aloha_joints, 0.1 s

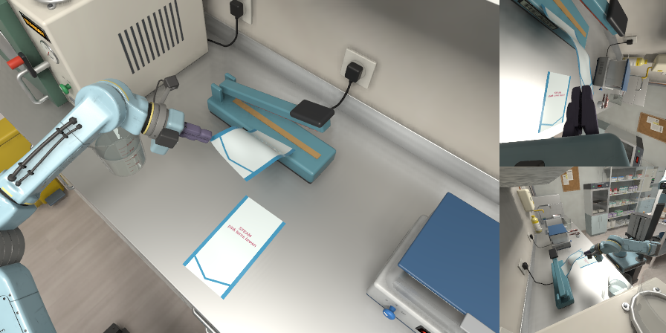R joints 100 -69 73 81 15 74 110, 581 240 202, 60 -60 -53, 37 -38 85, 1. Torso joints 413. Base. Camera 304 -141 799, 40 37 -84, 67 -74 -1
[1.749, -1.196, 1.267, 1.413, 0.255, 1.284, 1.920, 0.02, 0.413, 0.000, 0.000, 0.000]

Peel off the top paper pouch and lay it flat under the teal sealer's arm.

[1.734, -1.223, 1.280, 1.463, 0.296, 1.236, 1.929, 0.00, 0.413, 0.000, 0.000, 0.000]
